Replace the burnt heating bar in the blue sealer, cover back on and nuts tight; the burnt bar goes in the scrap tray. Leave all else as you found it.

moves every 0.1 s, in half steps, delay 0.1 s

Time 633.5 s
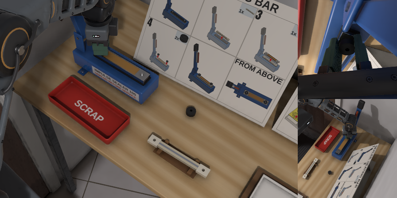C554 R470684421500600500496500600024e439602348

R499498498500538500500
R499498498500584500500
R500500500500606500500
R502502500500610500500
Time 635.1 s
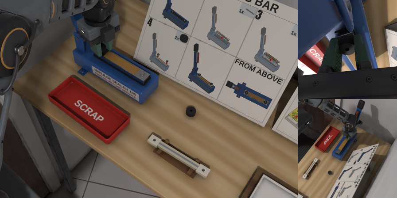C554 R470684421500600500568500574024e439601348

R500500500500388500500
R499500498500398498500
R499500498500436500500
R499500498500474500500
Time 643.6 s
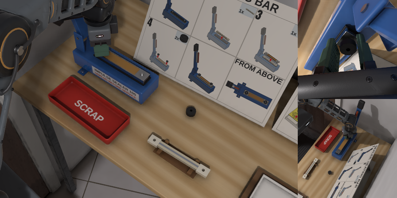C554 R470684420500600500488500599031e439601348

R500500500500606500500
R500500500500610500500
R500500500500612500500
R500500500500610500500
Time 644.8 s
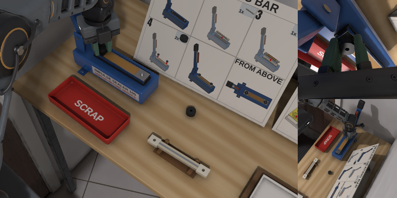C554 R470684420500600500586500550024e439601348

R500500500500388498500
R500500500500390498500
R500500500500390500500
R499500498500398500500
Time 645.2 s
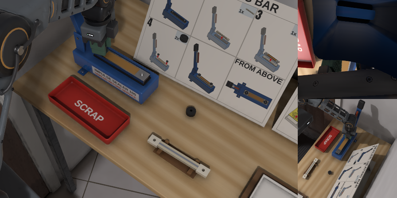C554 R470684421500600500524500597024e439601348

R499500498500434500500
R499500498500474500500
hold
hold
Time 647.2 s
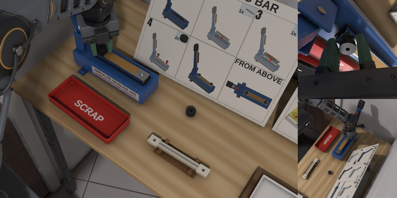C554 R469684420500600500597500525031e439601348

R500500500500462500500
R498500500500416500500
R500500500500394500500
R500500500500390500500
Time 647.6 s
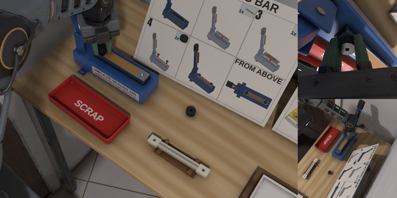C554 R470684421500600500591500542024e439601348

R500500500500390498494
R500500498500390498500
R500500498500390498500
R500500500500398500514
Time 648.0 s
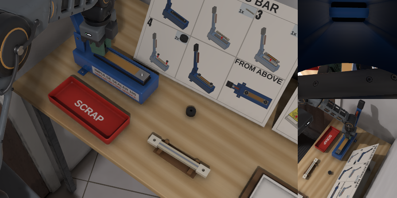C554 R470684421500600500533500594024e439601348

R500500500498432500507
R500500498500478500500
R500500500500540500500
R500498500500588500500
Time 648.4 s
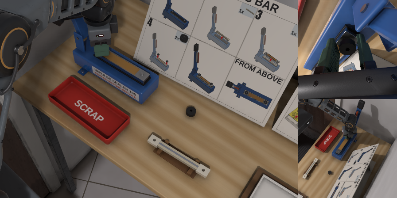C554 R470684420500600500485500599037e439601348

R500500500500610500500
R500500500500608500488
R500500500500572500500
R498500500500522500500
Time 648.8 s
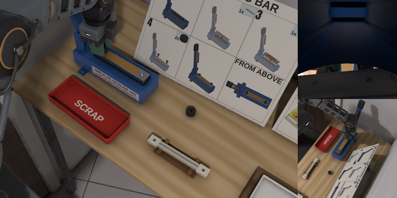C554 R470683420500600500552500585024e439601348

R500500500500460500500
R500500500500412500500
R500500500500390500500
R500500500500394500500
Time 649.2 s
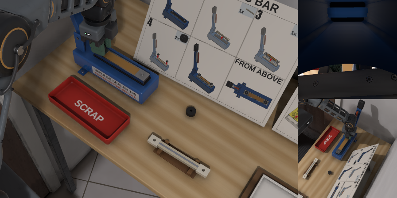C554 R470683421500600500535500594023e439601348

R498496500500432500500
R499490498500474500500
hold
hold
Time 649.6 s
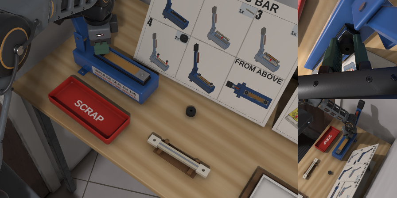C554 R470683421500600500485500599023e439601348

R500500500500500500500
hold
R500498500
R502490500
R504480499500502500500
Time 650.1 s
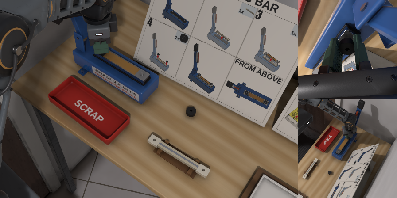C554 R469682420500600500484500599023e439601348

R524466485500508500500
R548460470500518500500
R572470455500528500500
R586490449500534500500
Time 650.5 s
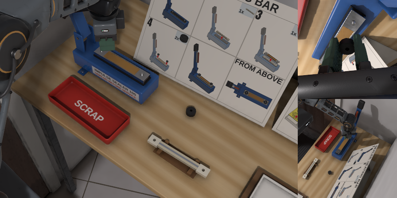C554 R476675416500600500493500600023e440599345

R593504444500536500500
R594514442500536500500
R592522444498536500500
R591530446498536500500
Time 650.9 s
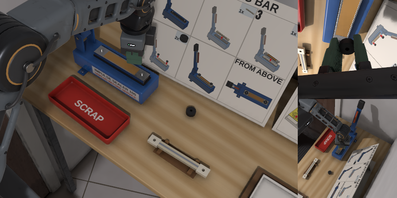C554 R496677404500600500520500598023e447599340

R588540449500536500500
R582550450500536500500
R572562455500538498500
R560570463500536498500
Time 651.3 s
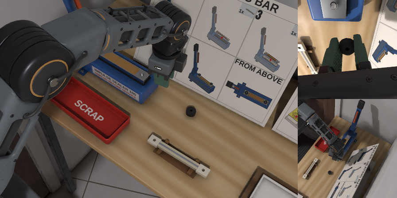C554 R514686393499600500545500589023e456603339

R540570477500526500500
R521562489500516500500
R507548496500508498500
R500532498
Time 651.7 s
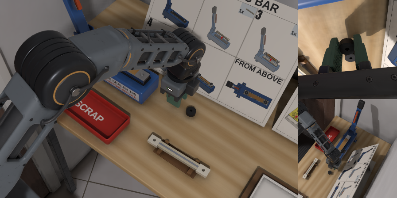C554 R521700389499600500560500580023e464609340

R500520500
R500512502
R500506500
hold
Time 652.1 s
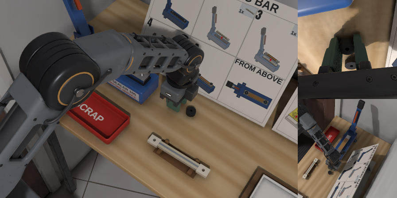C554 R521703389500600500560500580023e465611341

hold
R500504500498500500515
hold
hold
hold
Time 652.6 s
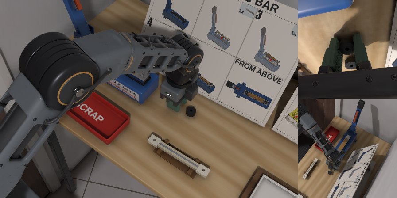C554 R521704389500600500560500580025e465611341

R500500500
hold
hold
hold
R500482500
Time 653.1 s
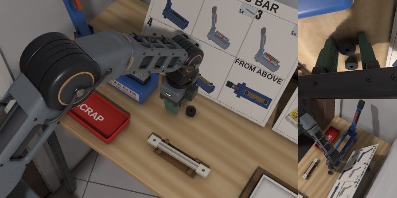C554 R521704389500600500560500580038e465611341

R498462501502500500506
R488440505
R477428511500500502500
R455426524
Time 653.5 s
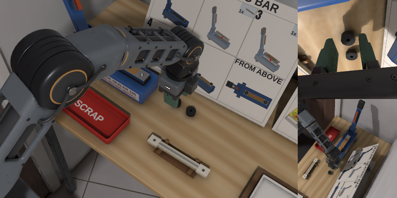C554 R519695390500600501560499580041e463608340

R436432536
R420444543
R413456545
R411474547
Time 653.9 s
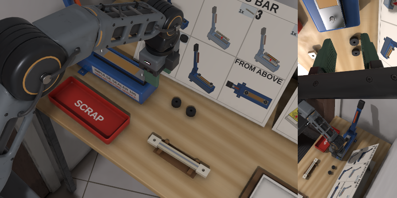C554 R505681397500600500560500580044e454601339

R415492546
R434516538
R455532524
R477534511
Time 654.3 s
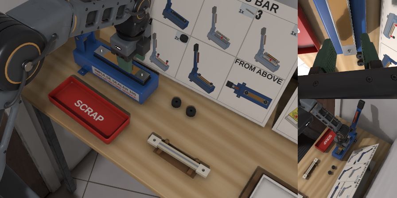C554 R490681406500600500560500580044e446599341

R493528504
R500520500
R502516499
hold
